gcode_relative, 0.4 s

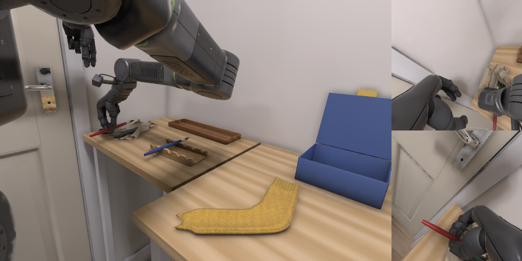R 532 -159 48, 0 -1 -100, 70 71 0, 7, tips 15 34 125, 24 55 126, 6 57 125, -10 41 58, -21 41 52. L 519 -118 262, 0 1 -100, -100 -5 0, 38, tips 15 -20 125, 23 -74 126, 6 -73 126, -10 -40 66, -21 -39 60. Base. Camera -242 -285 273, 93 -22 -30, -22 -97 3

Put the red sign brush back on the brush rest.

T1 G91 G1 X-35.6 Y-58.1 Z11.1 A0.5 B0.0 C-4.4 S0.0
T2 G91 G1 X0.0 Y0.0 Z0.0 A0.0 B0.0 C0.0 S38.2
